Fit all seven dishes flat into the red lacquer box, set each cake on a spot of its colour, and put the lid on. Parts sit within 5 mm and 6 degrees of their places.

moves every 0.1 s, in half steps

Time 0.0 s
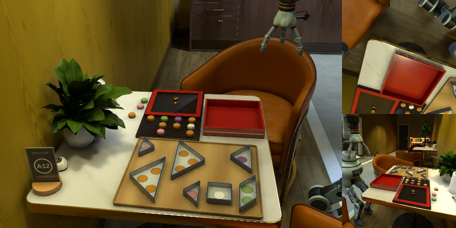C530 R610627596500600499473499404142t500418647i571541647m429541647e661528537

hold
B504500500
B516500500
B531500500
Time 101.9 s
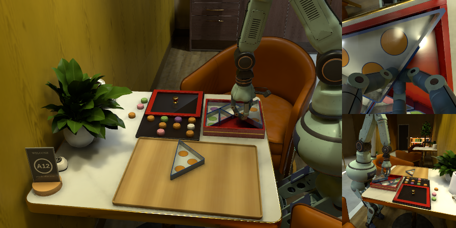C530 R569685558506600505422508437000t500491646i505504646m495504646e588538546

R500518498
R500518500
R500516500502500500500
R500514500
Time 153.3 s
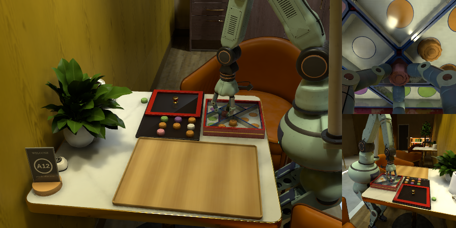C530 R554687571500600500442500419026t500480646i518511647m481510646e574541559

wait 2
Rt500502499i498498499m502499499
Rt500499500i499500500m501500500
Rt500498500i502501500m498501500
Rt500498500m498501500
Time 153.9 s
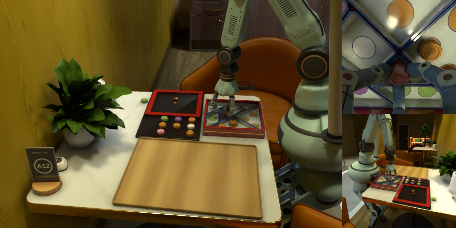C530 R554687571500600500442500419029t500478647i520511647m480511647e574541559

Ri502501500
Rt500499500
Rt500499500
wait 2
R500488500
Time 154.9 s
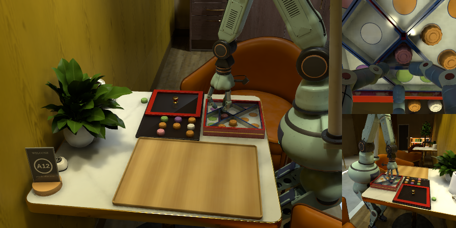C530 R549681573500600500442500419032t500476647i521512647m479512646e578538557

R426498538
R420500541
R417498542
R418498540
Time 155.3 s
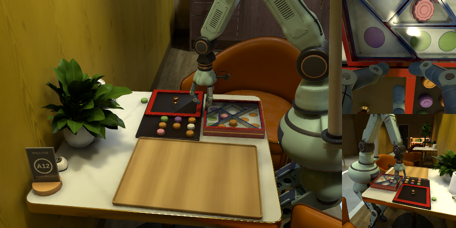C530 R530680583500600500442500419032t500476647i521512647m479512646e571543561

R418498536
R418500536
R416500540
R417502542
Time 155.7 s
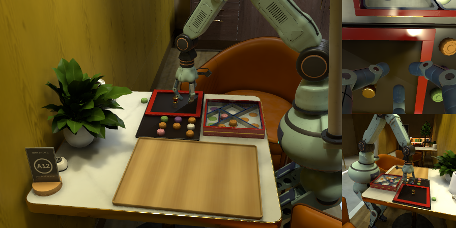C530 R512680591500600500442500419032t500476647i521512647m479512646e563551564

R417504542
R422502539
R420500539
R420500539
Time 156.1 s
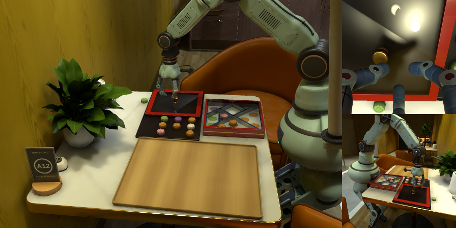C530 R494681600500600500442500419032t500476647i521512647m479512646e555561569

R418502540
R417500542
R415500542
R416502540
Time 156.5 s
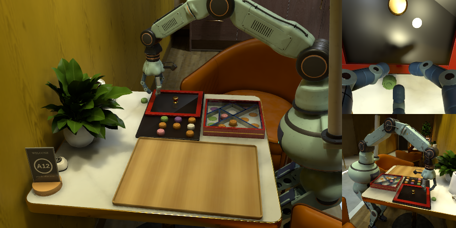C530 R476681609501600499442500419032t500476647i521512647m479512646e547577574

R420506539
R442522528
R465538516
R481538507
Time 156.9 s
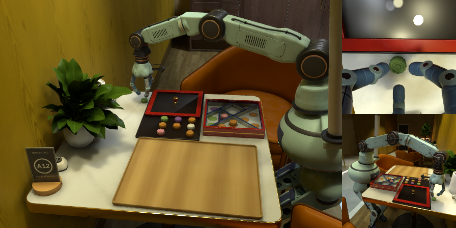C530 R466685614501600499442500419032t500476647i521512647m479512646e540598577

R491532503
R498518502
hold
hold
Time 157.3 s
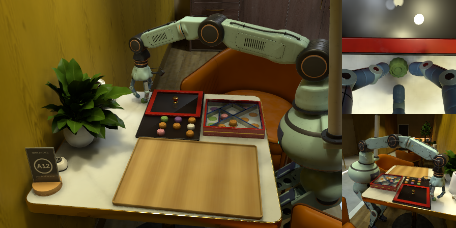C530 R465689614500600500442500419032t500476647i521512647m479512646e540603578

hold
R500506502t500498500i502501500m498501500
R500510502
R500514502
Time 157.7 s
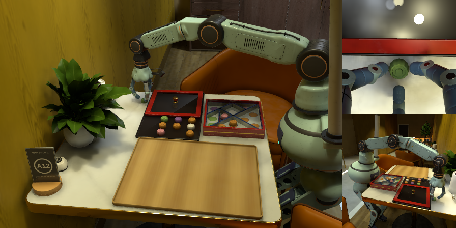C530 R465691615500600500442500419035t500474647i522513647m478513647e539603578

R500516502
R500516500
R500510500
R500506500
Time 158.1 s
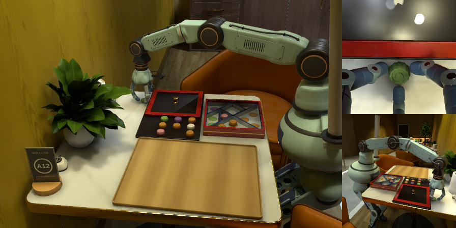C530 R465694615500600500442500419036t500474647i523513647m477513647e539606578

hold
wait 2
Rt500505500i495497500m504498500
hold
Rt500505500i495497500m504498500
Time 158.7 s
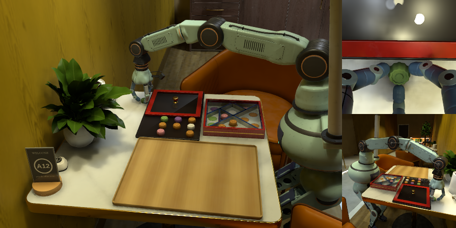C530 R465694615500600500442500419031t500477647i521512647m479512647e539606578

Rt500501500i499500499m504498500
Rm504498500
Rt500500499m502499500
Rt500505498i494496498m503498498
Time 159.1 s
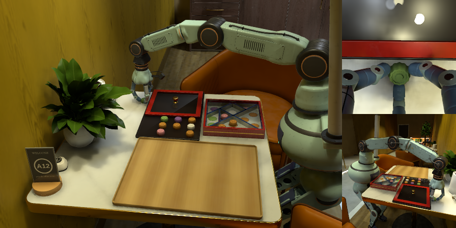C530 R465694615500600500442500419028t500478647i520512647m483510647e539606578

Rt500506498i492495498m504498498
Ri493495498
R500492500
R500480500
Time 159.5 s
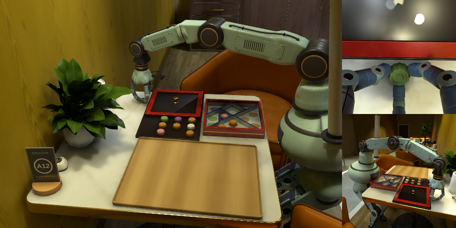C530 R465693615500600500442500419026t500479647i519511647m483510647e539605578

R500462500m505497498
R500446500
R516446491500506500500
R543460473500518500500
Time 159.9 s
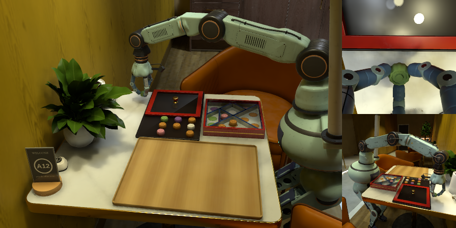C530 R466684614500600500441500420026t500479647i519511647m483510646e541596577

R566474461500526500500t500505498
R579488455498530500500t500506498i492494496m506497497
R581496453498532498500
R581500453498534498500
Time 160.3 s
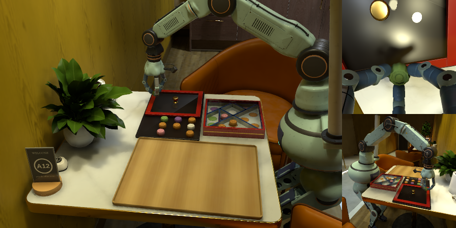C530 R481680605499600500425499434025t500479647i518511647m483510646e548572572

R581502453500534498500
R581502455500532498500
R579500455498530498500
R582500451498532498500
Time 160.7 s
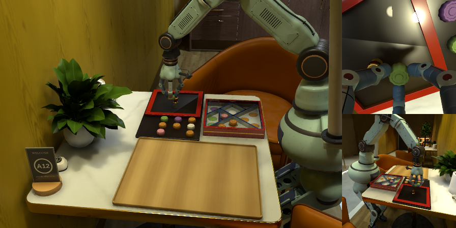C530 R499680595499600500411499455025t500479647i518511647m483510646e556558567

R582500449498532500500
R579498453498532500500
R583498456500532498500
R585498454500532498500
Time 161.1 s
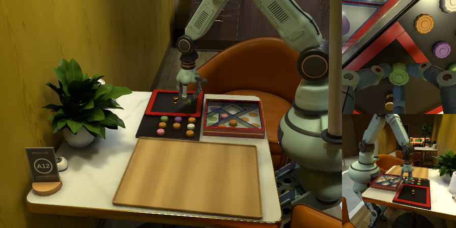C530 R517680585499600500402499478025t500479647i518511647m483510646e565548562

R584498452498532498500
R586498450498532498500
R577502457498528500500
R561506466500524500500
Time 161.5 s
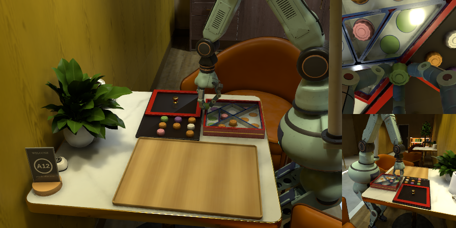C530 R535680575499600500400499501025t500479647i518511647m483510646e573541557

R539514476500518498500
R518524489
R505524497
R500512500
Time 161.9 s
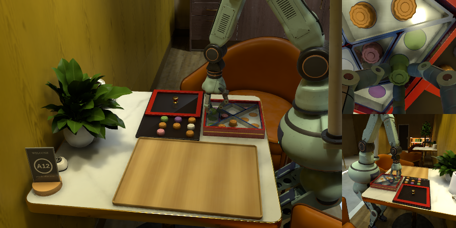C530 R540684571500600500400500510025t500479647i518511647m483510646e572542557

hold
R500500500
hold
R500502500t500505498i494495497m504498498
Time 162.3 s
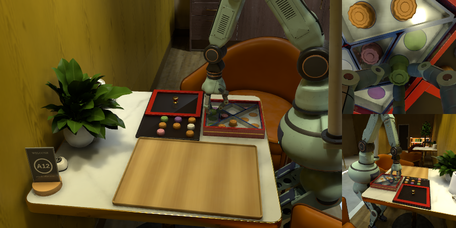C530 R540685571500600500400500509025t500479647i518511647m483510646e571542557

R500504502i495495498m503498499
R500504502t500504499
R500504500i496496498m502499499
R500506500
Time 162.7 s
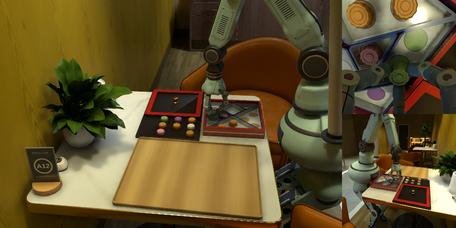C530 R540686572500600500400500509026t500479647i519511647m483510646e571542558

R500508500
R500506500t500503498m502499499
R500504500i496497498
Rt500503499
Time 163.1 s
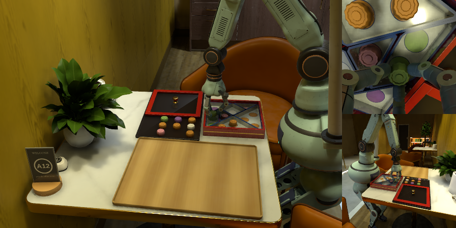C530 R540687572500600500400500509026t500478646i519511647m482510646e569543558

R500502500
hold
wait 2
Rt500502499i498498499m501500500
Rt500500499i499500500m501500500
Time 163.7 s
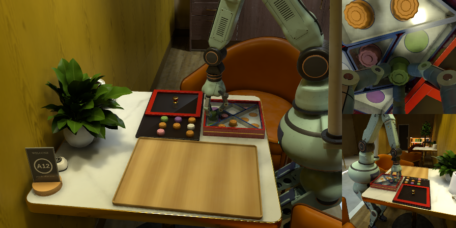C530 R540687572500600500400500509027t500478647i519511647m482510646e569544558

Rt500498500i502501500m498501500
Rt500497500i502501500m497501500
Rm498501500
hold
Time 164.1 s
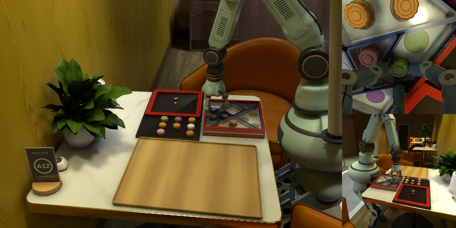C530 R540687572500600500400500509032t500475647i521512647m480511646e569544558

hold
Rm499501500
Rt500501500
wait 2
R500488500
R498476500
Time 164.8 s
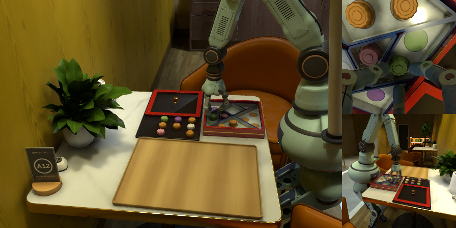C530 R540685572500600500400500509032t500476647i521512647m479512646e570543558

R492466499500496500500
R482462497500490500500
R469472492500482500500
R457488488500476500500
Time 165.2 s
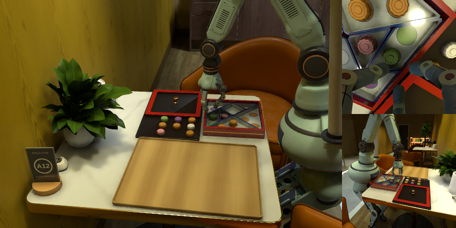C530 R535679570499600500400499499032t500476647i521512647m479512646e574540555

R459496491500476500500
R467498492498478500500
R477500494498484500500
R482500497500490500500
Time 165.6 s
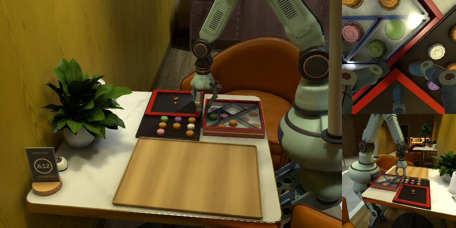C530 R529679569500600500401500485032t500476647i521512647m479512646e571541554

R490500498500494500500
hold
hold
hold
B496500500
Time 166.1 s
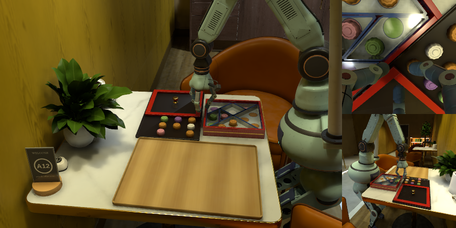C530 R528679569500600500401500483032t500476647i521512647m479512646e571542554

B484501500
B468501500
B455501500
B447502500
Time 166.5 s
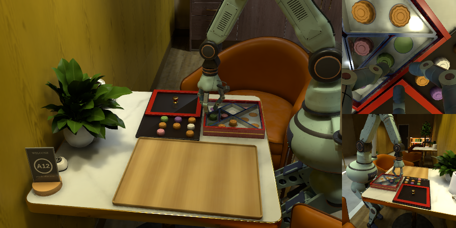C530 R539679565500600500401500483032t500476647i521512647m479512646e582542551

B449502500
B458501500
R496502501 B471501500
hold
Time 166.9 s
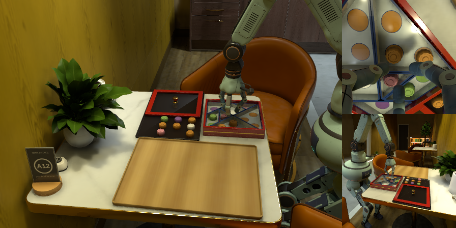C530 R558678559499600500401499483032t500476647i521512647m479512646e600542545

hold
hold
hold
hold
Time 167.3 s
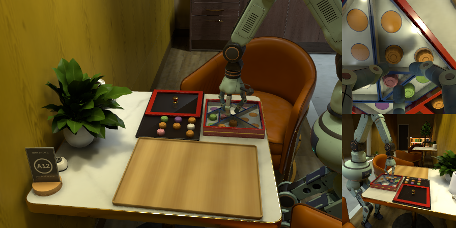C530 R557679559500600500401500483032t500476647i521512647m479512646e600542545

hold
hold
R488500498500498500500
R475500494
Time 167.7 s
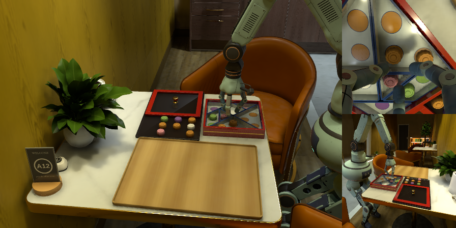C530 R557679559500600500401500483032t500476647i521512647m479512646e599542545

R459502493500496500500
R445504490500494500500
R431504488500492500500
R420504484500492500500
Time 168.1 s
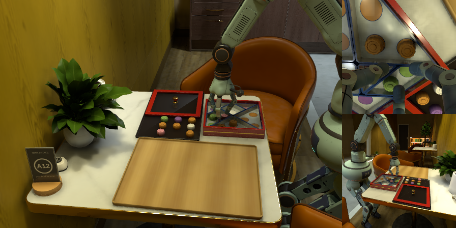C530 R545679557500600500402500478032t500476647i521512647m479512646e594546544

R412502482500492502500
R412500480500490502500
R414500483500490500500
R412500482500490500500
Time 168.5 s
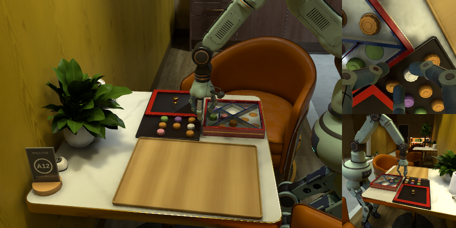C530 R525679553500600500404500472032t500476647i521512647m479512646e585554542

R412502482500490502500
R416504481500492502500
R416504483500492502500
R414502483500490502500
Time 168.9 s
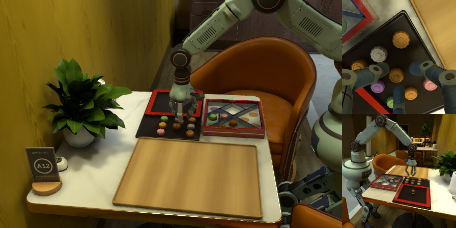C530 R507680549501600500406500465032t500476647i521512647m479512646e575565540

R415502485500490502500
R420508484500492502500
R437522487500494502500
R459536491500496502500
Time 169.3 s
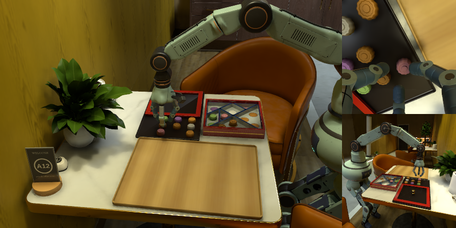C530 R490682545500600499409500459032t500476647i521512647m479512646e567580539

R480536497
R494528499
R500516500
hold
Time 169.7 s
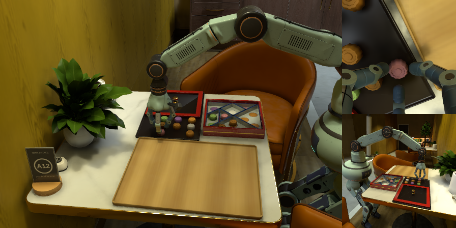C530 R487688545500600499409500459032t500476647i521512647m479512646e565586538

hold
hold
R500506502t500497500i502501499m498501500
R497510504
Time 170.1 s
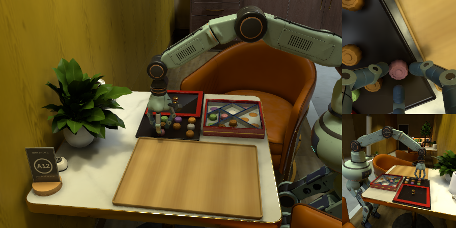C530 R487689545500600499409499459035t500474647i522513647m478513646e565586538

R499514504i502501500m498501500
R500516502
R500514502
R500510500
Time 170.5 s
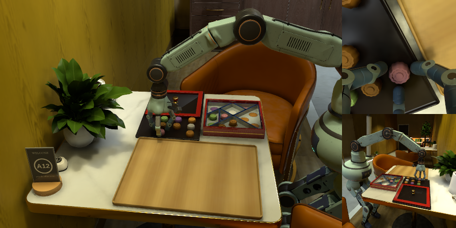C530 R487692546499600499409499459038t500473647i523513647m477513647e564588539

R500506500
hold
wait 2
Rt500505500i495497500m504498500
hold
